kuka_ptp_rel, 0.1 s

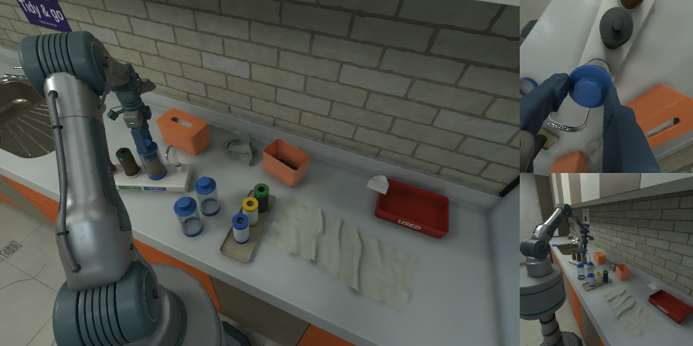R joints -47 48 80 0 52 100, 474 480 206, 0 0 -100, 79 61 0, 56. Torso joints 391. Base. Camera 49 -263 901, 56 33 -76, 53 -85 1

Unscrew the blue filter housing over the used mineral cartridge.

PTP_REL {A1 0.31, A2 -0.27, A3 0.47, A4 0.06, A5 -0.27, A6 6.96}
